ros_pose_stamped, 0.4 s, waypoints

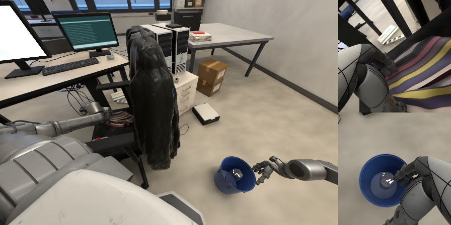R 540 -272 477, -44 27 -86, 88 -7 -47, 91, tips 10 -3 134, 25 105 136, 7 105 136, -11 105 132. L 382 767 485, -2 -2 -100, -67 -74 3, 65, tips 12 -11 134, 25 -93 135, 7 -92 135, -11 -91 131. Camera 121 42 1178, 59 37 -72, 53 -85 0
right_pose: {position: {x: 0.5399, y: -0.2723, z: 0.4772}, orientation: {x: -0.728, y: -0.632, z: 0.081, w: 0.254}}
right_gripper: {position: 0.0910}
right_thumb: {thumb_x: 0.0099, thumb_y: -0.0025, thumb_z: 0.1340}
right_index: {index_x: 0.0249, index_y: 0.1048, index_z: 0.1356}
right_middle: {middle_x: 0.0067, middle_y: 0.1046, middle_z: 0.1356}
right_ring: {ring_x: -0.0113, ring_y: 0.1050, ring_z: 0.1315}
left_pose: {position: {x: 0.3820, y: 0.7672, z: 0.4849}, orientation: {x: 0.934, y: -0.358, z: -0.005, w: 0.012}}
left_gripper: {position: 0.0651}
left_thumb: {thumb_x: 0.0121, thumb_y: -0.0112, thumb_z: 0.1339}
left_index: {index_x: 0.0251, index_y: -0.0931, index_z: 0.1354}
left_middle: {middle_x: 0.0066, middle_y: -0.0919, middle_z: 0.1349}
left_ring: {ring_x: -0.0112, ring_y: -0.0914, ring_z: 0.1315}

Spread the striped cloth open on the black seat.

right_pose: {position: {x: 0.5400, y: -0.2718, z: 0.4774}, orientation: {x: -0.728, y: -0.632, z: 0.081, w: 0.253}}
right_gripper: {position: 0.0914}
right_thumb: {thumb_x: 0.0095, thumb_y: -0.0025, thumb_z: 0.1340}
right_index: {index_x: 0.0253, index_y: 0.1050, index_z: 0.1356}
right_middle: {middle_x: 0.0067, middle_y: 0.1045, middle_z: 0.1356}
right_ring: {ring_x: -0.0113, ring_y: 0.1047, ring_z: 0.1314}
left_pose: {position: {x: 0.3788, y: 0.7644, z: 0.4803}, orientation: {x: 0.934, y: -0.358, z: -0.008, w: 0.015}}
left_gripper: {position: 0.0832}
left_thumb: {thumb_x: 0.0110, thumb_y: -0.0050, thumb_z: 0.1339}
left_index: {index_x: 0.0248, index_y: -0.1046, index_z: 0.1349}
left_middle: {middle_x: 0.0066, middle_y: -0.1046, middle_z: 0.1355}
left_ring: {ring_x: -0.0112, ring_y: -0.0976, ring_z: 0.1315}
